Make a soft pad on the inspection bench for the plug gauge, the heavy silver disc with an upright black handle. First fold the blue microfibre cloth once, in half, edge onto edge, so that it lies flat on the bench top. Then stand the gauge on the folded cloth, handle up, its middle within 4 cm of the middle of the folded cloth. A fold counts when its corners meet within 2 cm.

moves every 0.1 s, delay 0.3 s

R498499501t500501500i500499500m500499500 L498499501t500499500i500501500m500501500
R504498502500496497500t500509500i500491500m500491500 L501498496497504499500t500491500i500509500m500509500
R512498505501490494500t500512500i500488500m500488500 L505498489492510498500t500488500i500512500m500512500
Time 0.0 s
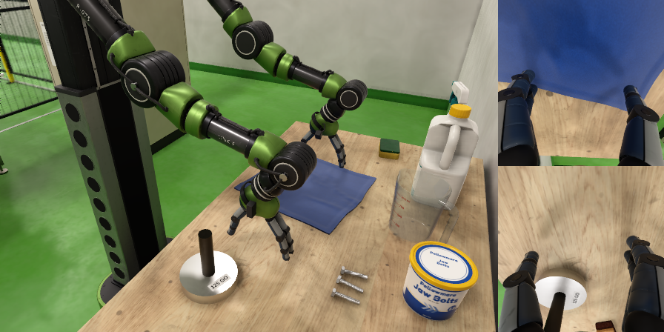C531 R507642397500600500589500454126t500425646i512574647m488574647e450556427 L558642495500600500411500546126t500575645i512426647m488426647e502556525

R519497507501485490500t500511499i500489499m500489499 L509497482488515496500t500489500i500511500m500511500
R523497508502482489500t500510499i500490499m500490499 L510497479486518496500t500489500i500511500m500511500
R523496508502481489500t500511500i500489500m500489500 L510496479485520495500t500489500i500511500m500511500
R523495509502480489500t500512500i500488500m500488500 L510495480486521495500t500489500i500511500m500511500
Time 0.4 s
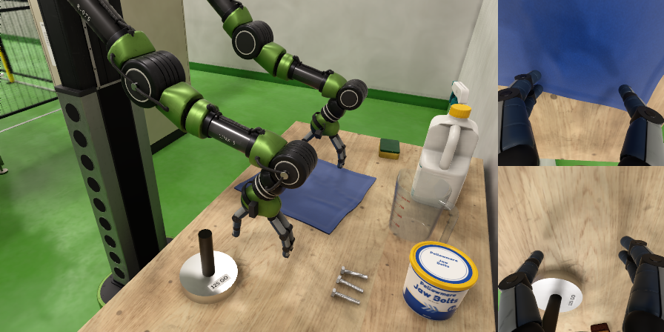C531 R510642398504600501591497459111t500435646i512563647m488563647e450556427 L560642493501600495414503552112t500565646i512436647m488436647e502556525

R522495510501479489500t500512500i500488500m500488500 L509494480486521495500t500489500i500511500m500511500
R521495510501479490500t500512500i500488500m500488500 L508493481487521495500t500489500i500511500m500511500
R520494511500479490500t500512500i500488500m500488500 L507493482488521495500t500489500i500511500m500511500
R520493511500479491500t500512500i500488500m500488500 L506493483489522494500t500489500i500511500m500511500
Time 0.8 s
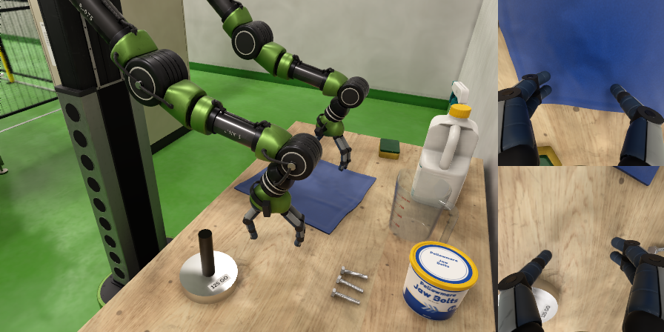C531 R518641401516599506597486480084t500448645i512550647m488550647e452556429 L564641485503598478429517568086t500552646i512449647m488449647e501556524

R519493512500479491500t500512500i500488500m500488500 L505492483489522494500t500489500i500512500m500512500
R518493511500479492500t500512500i500488500m500488500 L505491484490522494500t500488500i500512500m500512500
R517493511500478492500t500501500i500499500m500499500 L504491485491522494500t500488500i500512500m500512500
R516493512499478492500t500510498i500492499m500492499 L504491486492523494500t500494499i500505499m500505499
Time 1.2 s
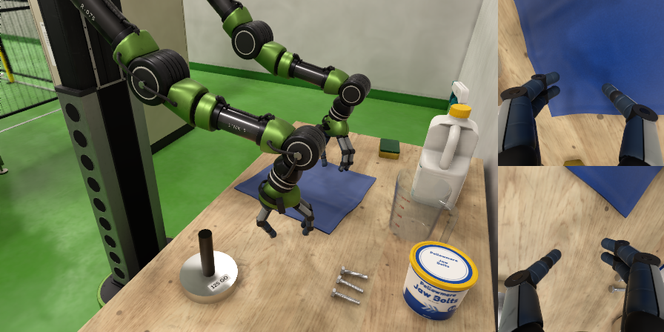C531 R526640404524596511597475504056t500463646i512536647m488536647e452556431 L567639479501593464449531580059t500539646i512462647m488462647e501556524

R515493512499478493500t500505500i500496500m500496500 L503492487492523493500t500484495i500513497m500513497
R514493512499478494500t500509498i500493499m500493499 L503491489492523493500t500495499i500504499m500504499
R513492512498478494500t500519494i500484496m500484496 L502492490493523493500t500488497i500509498m500509498
R512492512498478494500t500505499i500496499m500496499 L502491491494524493500t500506502i500497501m500497501
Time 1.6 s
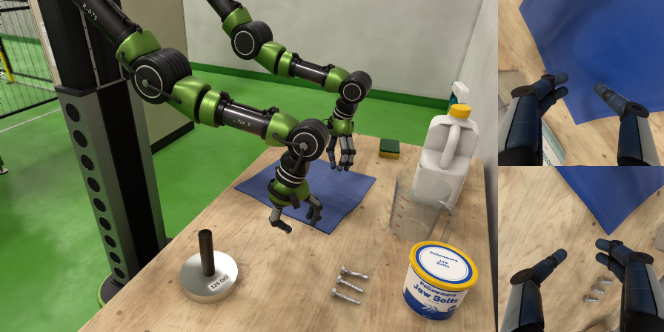C531 R532637408529594518590467528038t500473645i512527646m488527646e453556433 L568637473497589455474543587036t500527645i512474646m488474646e501556524

R511492512498478494500t500494502i500503501m500503501 L502492492495524493500t500506502
R511492511498478495500 L502491493496524493500
R510493511497477496500 L502492494496523493500i500498501m500498501
R510492511496477496500 L503492495497523492500
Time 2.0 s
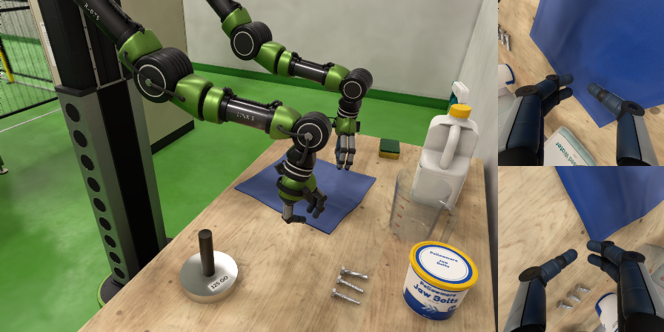C531 R537635412530592524578462550016t500485642i512518645m488518645e454556436 L570634469491586450501551586023t500520644i512479645m488479645e501556523

R509492510496477496500 L503493497498523492500
R508492510496477496500 L503493498498524492500
R507493510496477497500 L503492498499524492500
R507493509495478497500 L504492499499523491500
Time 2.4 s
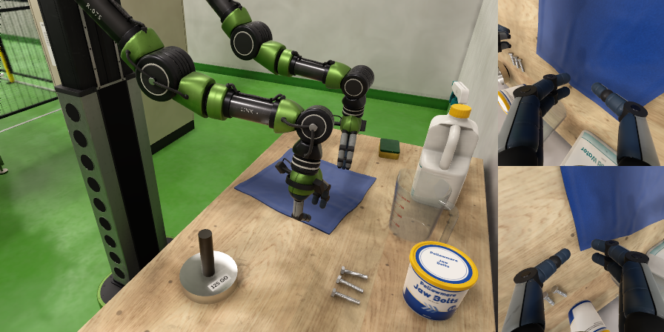C531 R541633416527592529560460570031t500475645i512524646m488524646e455556438 L571632467484585450528553580031t500525645i512476647m488476647e501556523

R506492508495478498500 L504493500500523491500
R506492508494478498500 L505494501501523491500
R506492507494477498500 L506494501502523491500
R506492507494478498500 L507493502502523490500
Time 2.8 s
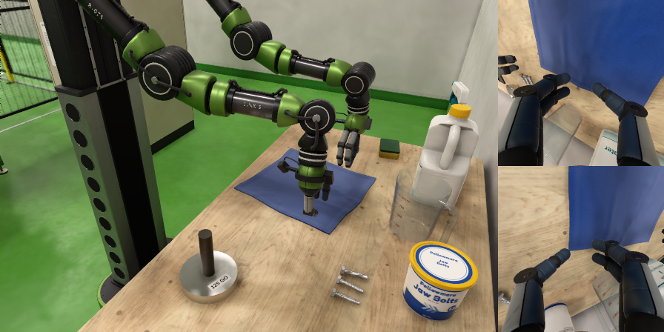C531 R544631419523592531538462585031t500475645i512524646m488524646e455556440 L572630467478586454554550568031t500525646i512476647m488476647e500556523

R505492506493478499500 L507493503503523490500
R505492505493478499500 L508493503503523490500
R505492505492478499500 L509493504504523490500
R505492504492478500500 L510493504505522490500
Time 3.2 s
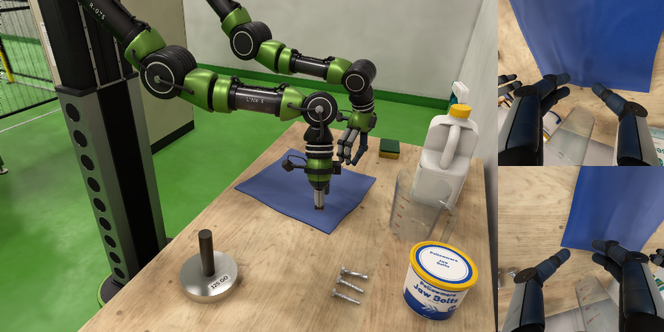C531 R546629421516594530514468594031t500475645i512524646m488524646e455557442 L575628467476589462575542551031t500525646i512476647m488476647e500556522

R505492503491478500500 L511492505505522489500
R506491502491478500500 L512492505506522489500
R505491502491479500500 L513492505506522489500
R506490502490479500500 L513491505507521489500
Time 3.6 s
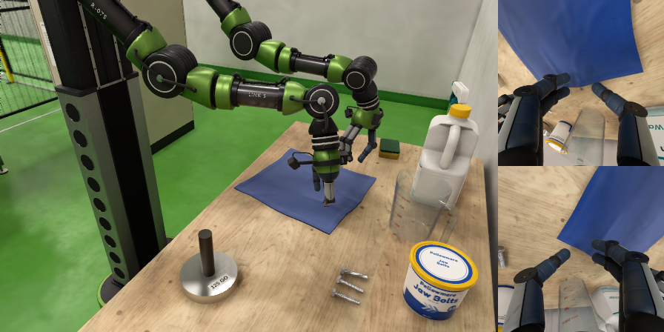C531 R548626423510596525489477597031t500475645i512524646m488524646e456557444 L578626469478594473590530531031t500525646i512476647m488476647e500556522

R506490501490479501500 L514490505507521488500
R506490500489479501500 L515490505508520488500
R507489500489480501500 L517489505508520487500
R507488500488480501500 L517488505509520487500
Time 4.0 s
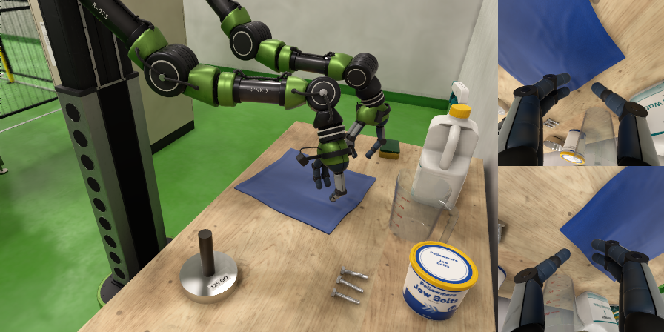C531 R550624423504599516465487593031t500475645i512524646m488524646e456557446 L583624471484598485598517509031t500525646i512476647m488476647e500556522

R505490499491484501500 L514490504508516490500
L508493503
R500497500498496500500
L499498501500501499500
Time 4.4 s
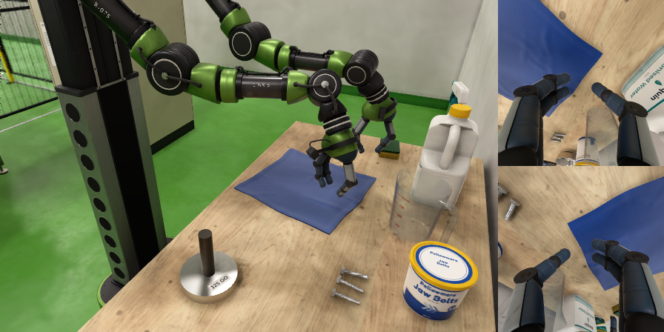C531 R553620423500600503444498583031t500475645i512524646m488524646e457556448 L589621473496600497599503487031t500525646i512476647m488476647e500556521

hold
hold
hold
hold
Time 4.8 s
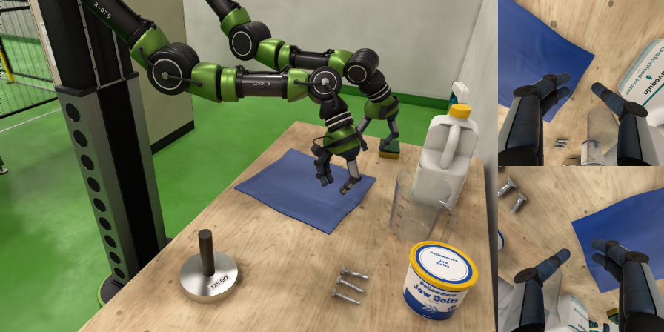C531 R553619422500600500439500580031t500475645i512524646m488524646e457557449 L591619473500600500598500481031t500525646i512476647m488476647e500556521

L499499500
R497499500 L498499500
R497498500 L497498500
hold
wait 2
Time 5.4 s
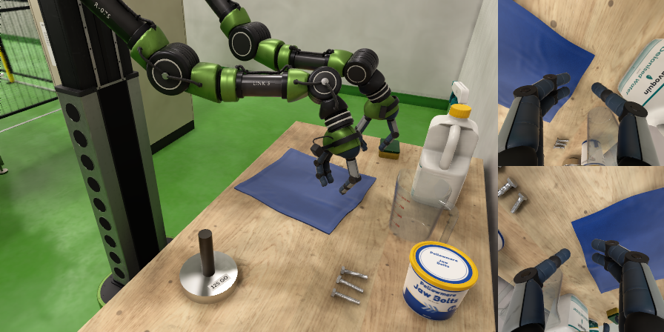C531 R553619423500600500439500580031t500475645i512524646m488524646e457557449 L591620473500600500598500481031t500525646i512476647m488476647e499556521

hold
R498500500 L498500501
R498505500e502503499 L499505501e503503498
R498513500e502512499 L499513501e503511498
R498523500e503520499 L499522500e503519498
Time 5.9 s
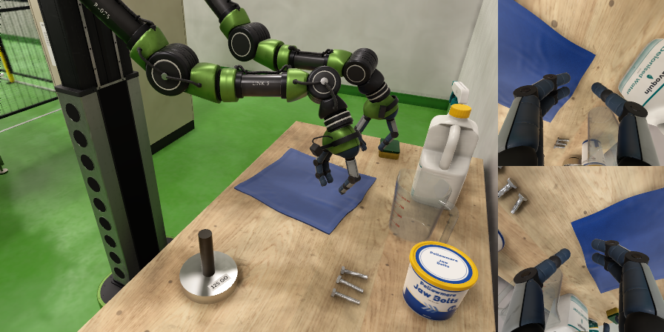C531 R553619422500600500439500580031t500475645i512524646m488524646e456557449 L591619473500600500598500481031t500525646i512476647m488476647e499556521

R499529500e503524499 L499529500e503524498
R499532500e503525499 L499532500e503525498
R499530500e503525499 L498530500e502525498
R498525500e502525500 L498524500e502525499
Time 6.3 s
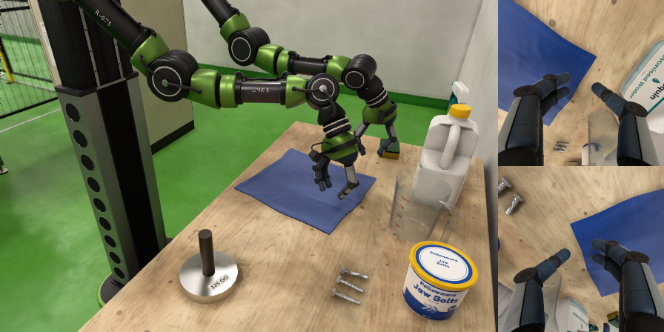C531 R553624422500600500439500580031t500475645i512524646m488524646e456561449 L591625473500600500598500481031t500525646i512476647m488476647e499560521

R498515501e502520500 L498514500e502520499
hold
hold
hold
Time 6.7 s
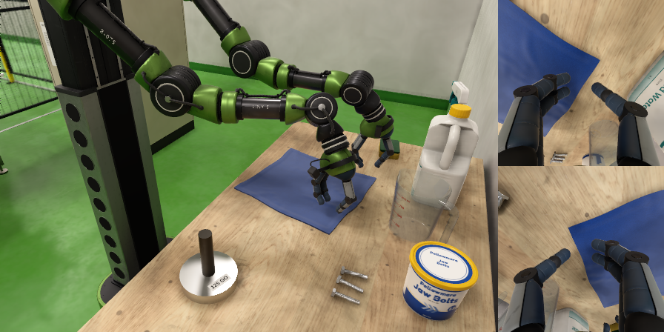C531 R553634422500600500439500580031t500475645i512524646m488524646e456570449 L591634473500600500598500481031t500525646i512476647m488476647e499569521

hold
R500509499 L503509501
R502518498 L507518502
R502525498 L507525502
R502525499 L505524501
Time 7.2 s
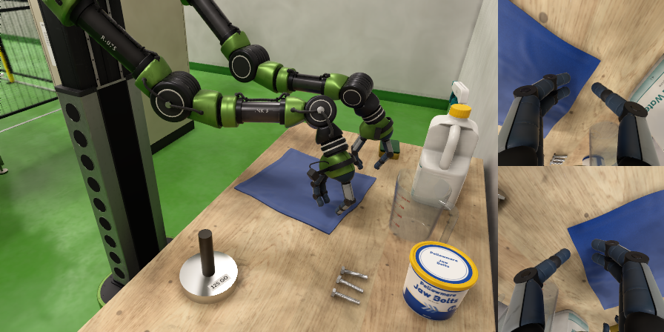C531 R553635423500600500439500580031t500475645i512524646m488524646e456573449 L591635473500600500598500481031t500525646i512476647m488476647e499573521

R500522500 L501522501
R499519500 L499519501
R498516500 L498517501500500499500
R498513500 L498513500
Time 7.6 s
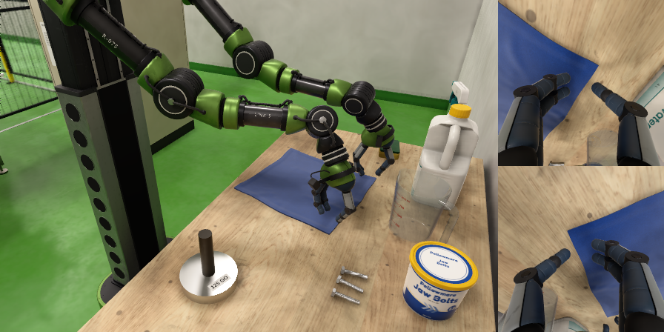C531 R554642422500600500440500580031t500475645i512524646m488524646e459571448 L593642473499600500598501481031t500525646i512476647m488476647e502569520

R498509500 L498508500
hold
hold
Ri500501501m500501501
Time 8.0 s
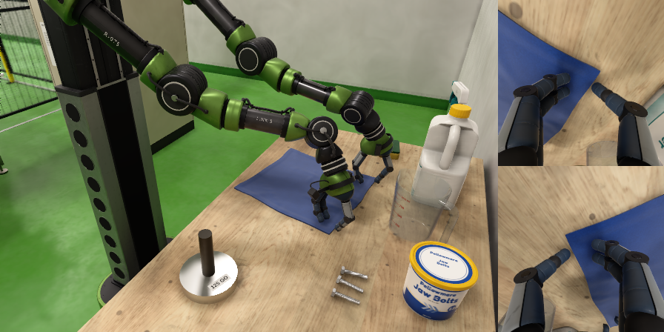C531 R554649422500600500439500580031t500475645i512524646m488524646e461569448 L594649473500600500598500481032t500525646i512476647m488476647e505566519

hold
R498503500 L498504501
Rt500504501i500496501m500496501 Lt500495500i500504500m500504500
R498503500499500500500t500504500
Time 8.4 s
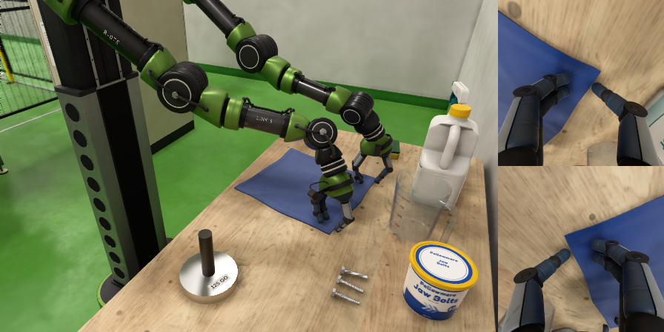C531 R554649422500600500439500580031t500475645i512523646m488523646e462568448 L593649473500600500598500481031t500525646i512476646m488477646e506565518

Rt500505500i500496500m500496500 Lt500495500
Rt500505500i500495500m500495500 Lt500495500i500504501m500504501
R498504499t500505500i500495500m500495500 Lt500495500
Rt500505500i500495500m500495500 Lt500495500i500504500m500504500
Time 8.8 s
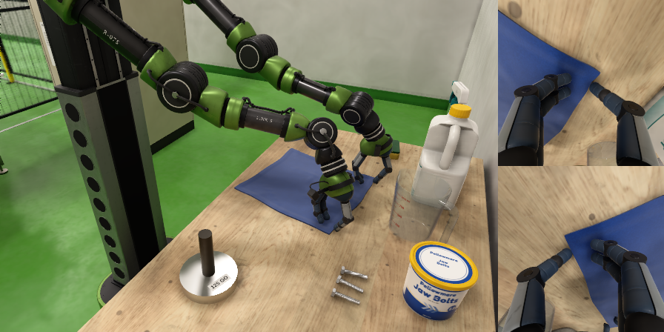C531 R554649422500600500439500580026t500478645i512522647m488522647e462567448 L593649473500600500598500481025t500521646i512478646m488478646e506565518

Rt500505500i500495500m500495500 Lt500495500i500505500m500505500
Rt500505500i500495500m500495500 Lt500495500i500505500m500505500
Rt500505500 Lt500495500m500505500
Rt500505500i500496500m500496500 Lt500495500i500505500m500505500
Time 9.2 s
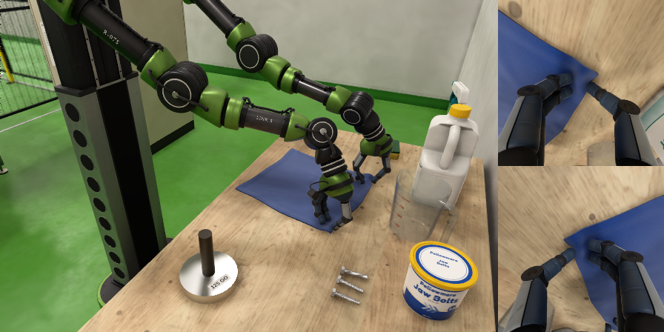C531 R554649422500600500439500579016t500484645i512517646m488517646e462567448 L593649473500600500598500481017t500515646i512481646m488481647e506565518

Rt500505500i500496500m500496500 Lt500495500m500505500
Rt500505500i500496500m500496500 Lt500495500i500505500m500505500
Rt500506500i500495500m500495500 Lt500494500m500505500
Rt500506500i500501500 Lt500494499i500505500m500499500
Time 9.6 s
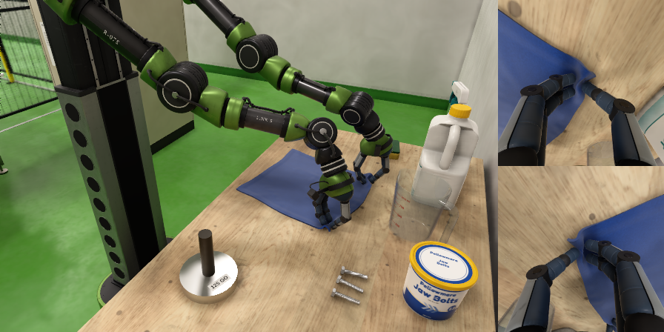C531 R554649422500600500439500579007t500490646i512514646m488514646e462568448 L593649473500600500598500481007t500509646i512485646m488485646e506565518

Rt500506500i500501500m500495500 Lt500494497i500504499m500504499
Rm500497500 Lt500483490i500514495m500514495
Rt500512493i500490497m500490496 Lt500474482i500522490m500523490
Rt500523485i500480492m500481491 Lt500471480i500525488m500525488
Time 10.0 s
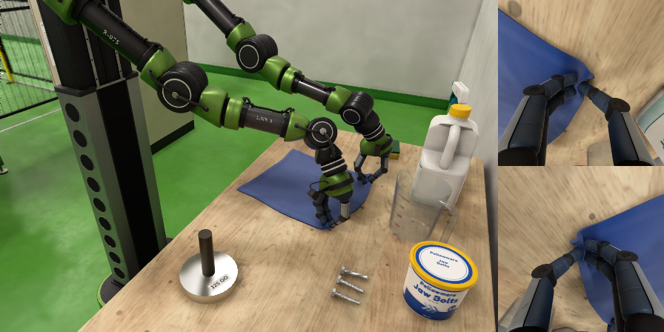C531 R554649422500600500439500579000t500495647i512514646m488512647e462568448 L593649473500600500598500481002t500505646i512486647m488486647e506565518

Rt500530478i500473488m500474487 Lt500472481
Rt500529479 Li500523489
R497498500 L498498502
R496489500i500475488 L497489503
R492477503499500499500 L494476506500500499500
R486464509 L488463511
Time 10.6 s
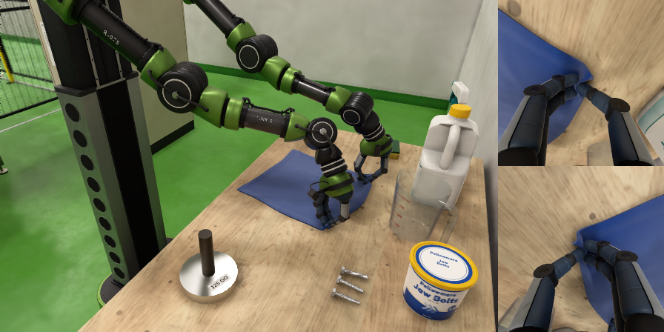C531 R554649422500600500439500579000t500498645i512512646m488510646e462568448 L593649473500600500598500481000t500503644i512488646m488488646e506565518

R477457517499500498500 L477456517499500498500
R468456523 L468455524499500498500
R461461528499500499500 L461460530
R457468532499500499500 L458467534500500499500
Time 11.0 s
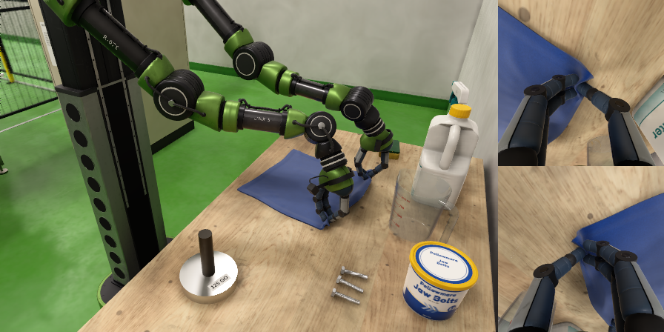C531 R553643423501600499439501580000t500498645i512511646m488509646e456574449 L593643474500600500598500481000t500503644i512488646m488488646e500572522

R455476535 L455476537500500499500
R453483537 L453483539
R451491538500500500500 L451491540500500499500
R450498539500500499500 L450497540
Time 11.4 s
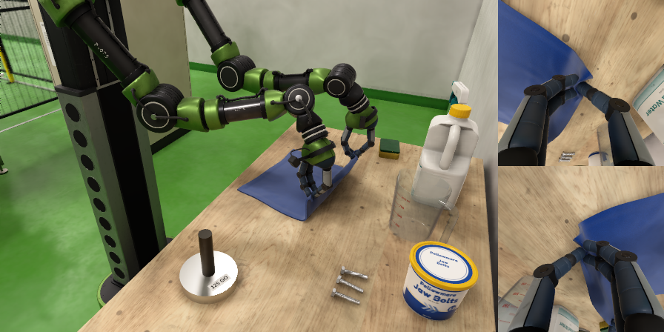C531 R544631430503600498439503579000t500498645i512511646m488509646e443584454 L583631482503600499598497481000t500503644i512488646m488488646e487584530

R458502532 L457501533
R473502520 L473502521500500500500
hold
R497501501
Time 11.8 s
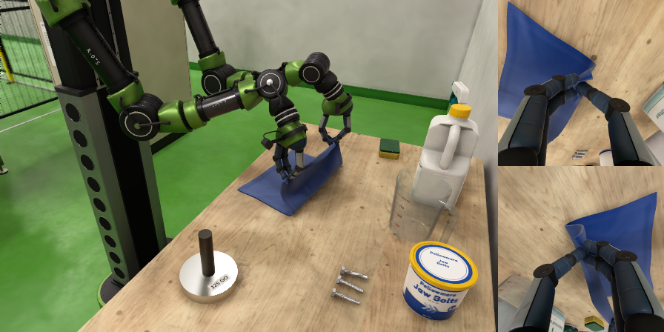C531 R526626444505600498439505579000t500498645i512511646m488509646e429592458 L565626496505600498598495481000t500503644i512488646m488488646e472593540

hold
R499500499
L498498501
R497499501499500500500 L497498502
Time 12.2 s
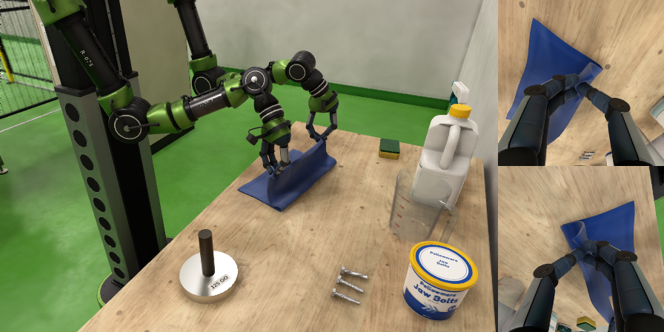C531 R520626449505600498439505579000t500498645i512511646m488509646e423594459 L559626501505600498598495481000t500503644i512488646m488488646e465596544

R487505509 L487504510
R474513520 L473512521
R463523528 L462523530
R460530531 L459530533
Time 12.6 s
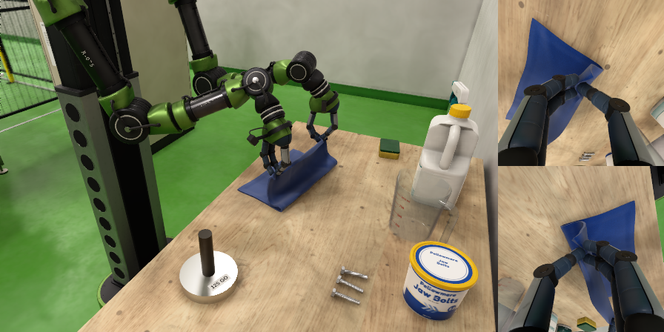C531 R520626449505600498439505579000t500498645i512511646m488509646e423594459 L559626501505600498598495481000t500503644i512488646m488488646e465596544

R466535526 L465535528
R475537519 L474537521
R485534510 L485534512
R492529505 L492530506
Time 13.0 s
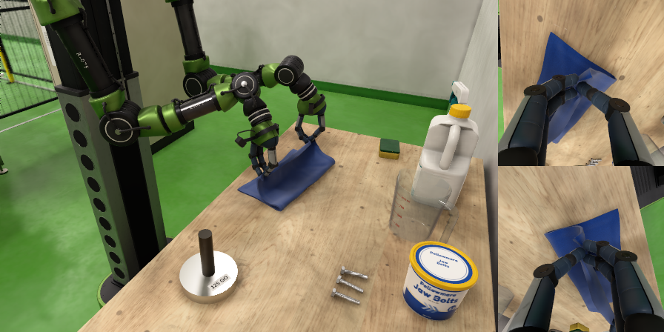C531 R510633456505600497439505579000t500498645i512511646m488509646e413597461 L549632509505600498598495481000t500503644i512488646m488488646e453599550

R496520501 L496520503
L498510501
L498503501
hold
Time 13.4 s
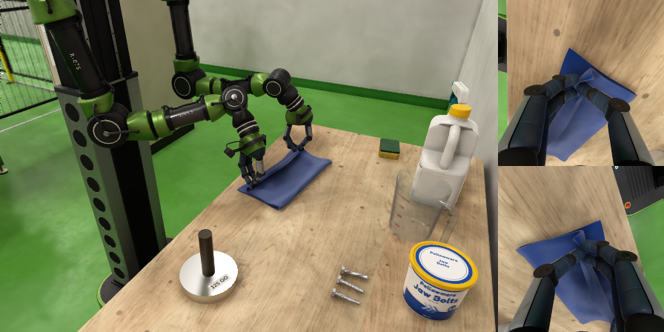C531 R504644461505600497439505579000t500498645i512511646m488509646e406598460 L542644514505600498598495481000t500503644i512488646m488488646e445599555

R499500500
hold
Rt500527481i500477489m500478489 Lt500474482i500521490m500523489
R498501500t500513490i500487494m500488494 L499499501t500487491i500512495m500513495
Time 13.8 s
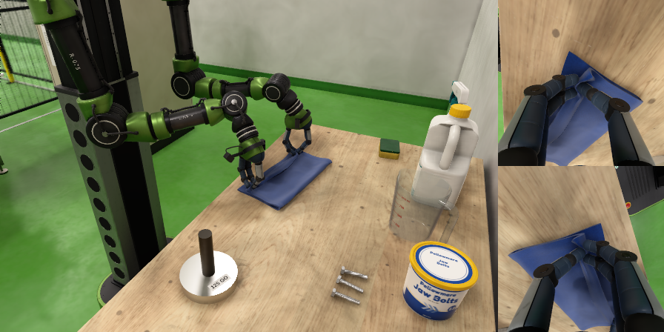C531 R503647461505600497439505579000t500498645i512511646m488509646e406598460 L542647514505600498598495481000t500503644i512488646m488488646e444599555

R497501501t500491498i500503499m500505499 L498499502t500509499i500497499m500497499
R496501503t500478501i500512501m500514501 L496499503t500521501i500488501m500489501
R494500504t500477501i500515501m500516501 L494499504t500522501i500486501m500487501
R490499508m500513501 L490499507m500489501
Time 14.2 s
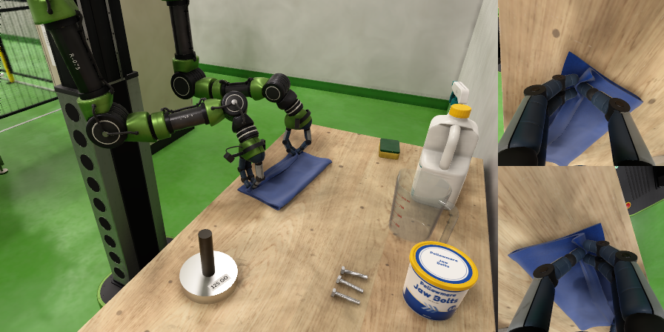C531 R504647461505600497439505579000t500498645i512511646m488510646e406598460 L542647514505600498598495481000t500503644i512488646m488488646e444599555

R486499511t500494500i500505500m500505500 L486499510t500506500i500496500m500495500
R482499514i500501500m500501500 L481499514i500499500m500499500
R479499515t500501500 L479499515t500499500
R479499516i500499500 L478499516
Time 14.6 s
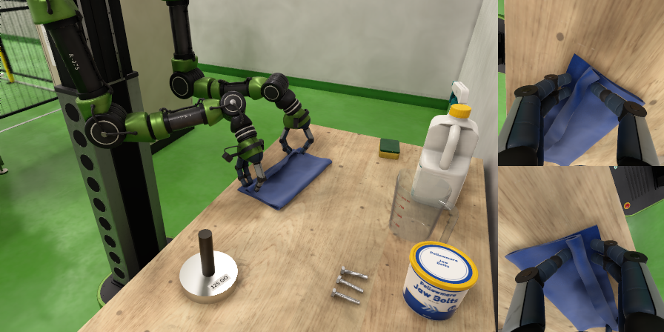C531 R502647463505600497439505579031t500475645i512523646m488523646e404598460 L540647516505600498598495481031t500525645i512477646m488477647e442599556

R479496513501501500500 L479497513497499500500
R484485507501504500500 L480490503490498501500
R488472498501506500500 L481482488483497502500
R491460486501508500500 L479477470479497503500
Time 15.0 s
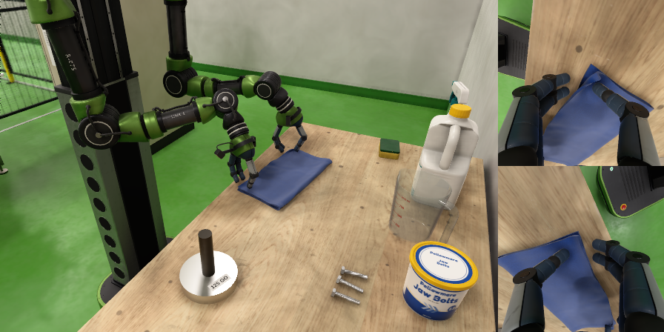C531 R496647467505600497439505579033t500474645i512525646m488525646e399599460 L534647520505600498598495481033t500526645i512476646m488476646e435599559

R492455476502508500500 L476477455479497504500
R492456468502508499500 L474479444480497503500
R492460463501507500500 L473482439482497503500
R493465459500506500500 L472486437484497502500
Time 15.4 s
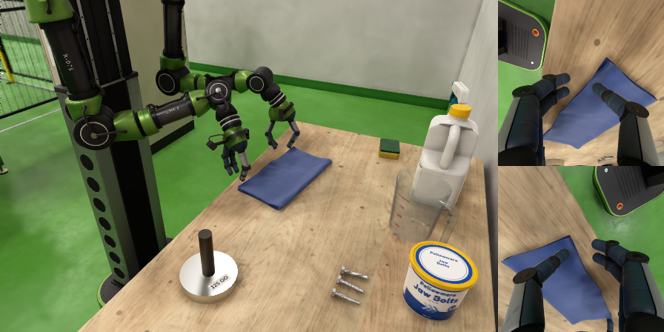C531 R491640468505600498444505583033t500474645i512524646m488525646e397599459 L528642518504598483599494485032t500525645i512476646m488476646e428598561

R493468457500505500500 L472488436485498502500
R493472455500505500500 L472490435486498502500
R492475454501505500500 L473492435486498502500
R492478452500505500500 L473493435487498502500
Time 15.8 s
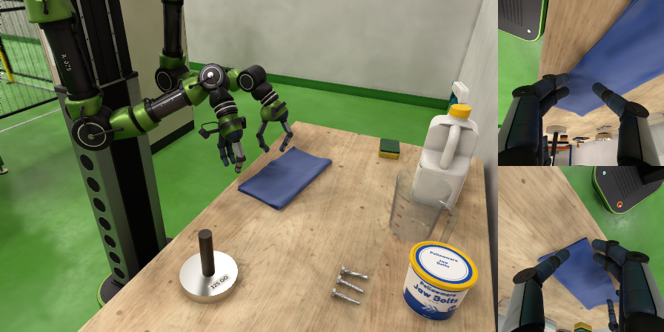C531 R489626456505600499451503587033t500474645i512524646m488525646e397599459 L520636498502593463599494490032t500525645i512476646m488476646e428598565

R492481451500505500500 L473495435487499502500
R492484449500504499500 L473495435487499502500
R492486448500504499500 L472497435488499502500
R491488447500504499500 L472497435488498502500
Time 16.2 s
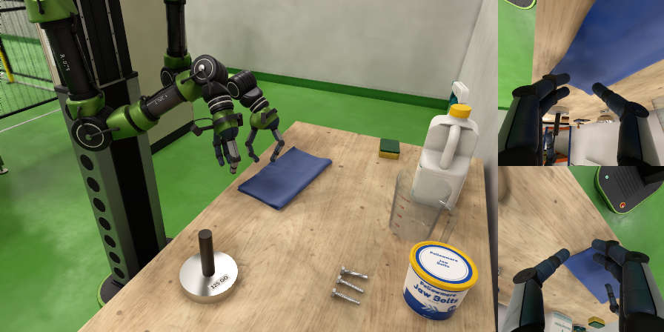C531 R487617441505600500456502590033t500474645i512524646m488525646e399599458 L511633476501586449600495493032t500525645i512476646m488476646e433598566

R490489447500504500500 L472498435488498502500
R490491446500504500500 L472499436488498502500
R490493445500505500500 L472500436488498502500
R490495444500505500500 L471500436488499501500
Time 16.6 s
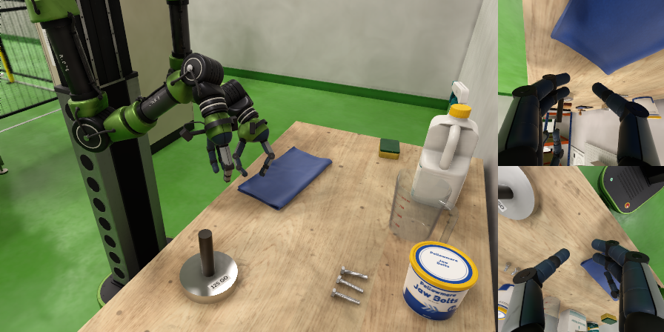C531 R485612424506600501461502592033t500474645i512524646m488525646e401599456 L502632453501578438600496496032t500525645i512476646m488476646e439599562

R490497444500505500500 L471501436488499501500
R490497443500504499500 L471502436488499501500
R489499443500504499500 L472503436488498502500
R489499443500504499500 L472503436488498502500
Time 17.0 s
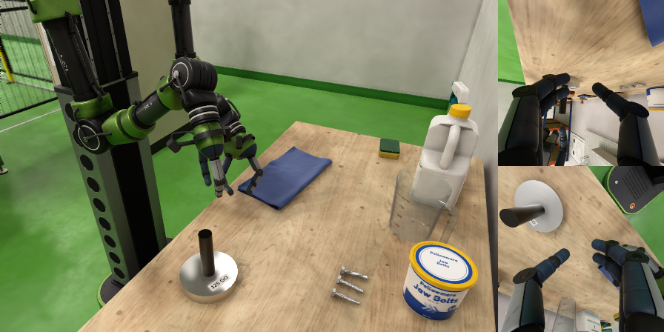C531 R482610405506600502465501594033t500474645i512524646m488525646e405598452 L494632431501569428600497499032t500525645i512476646m488476646e444599552

R490500448500504500500 L474503442489498502500
R493500466 L481501461
R496499483 L490500482496500501500
R499499497499501500500
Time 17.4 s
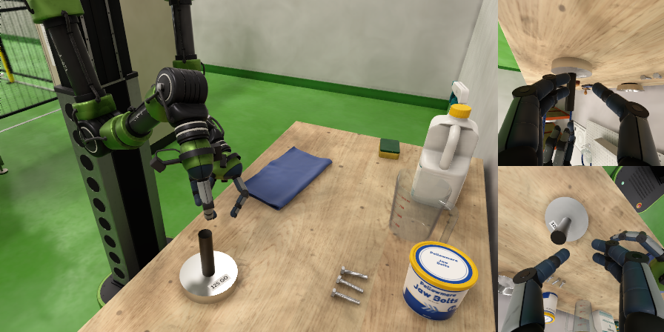C531 R479610386507600502470500595033t500474645i512524646m488525646e409597445 L485633409502559419600499501032t500525645i512476646m488476646e447598538

hold
R500498503
hold
hold
